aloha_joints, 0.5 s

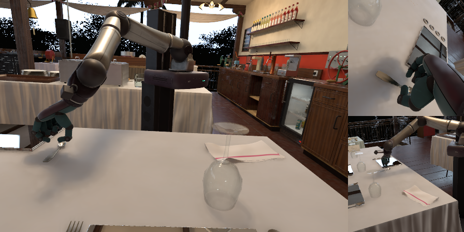R joints 99 78 51 67 79 -66 -73, 158 -646 26, 0 1 -100, -67 -74 -1, 10, tips 17 28 106, 18 63 107, 6 44 73, -10 40 65, -21 39 59. Torso joints 673. Camera 773 -811 285, -65 71 -27, 73 68 6
[1.736, 1.353, 0.889, 1.176, 1.381, -1.152, -1.276, 0.11, 0.017, 0.028, 0.106, 0.018, 0.063, 0.107, 0.006, 0.044, 0.073, -0.010, 0.040, 0.065, -0.021, 0.039, 0.059, 0.673]

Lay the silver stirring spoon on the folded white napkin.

[1.727, 1.374, 0.874, 1.168, 1.364, -1.137, -1.257, 0.12, 0.018, 0.028, 0.106, 0.018, 0.065, 0.108, 0.006, 0.044, 0.074, -0.010, 0.040, 0.067, -0.021, 0.039, 0.060, 0.673]
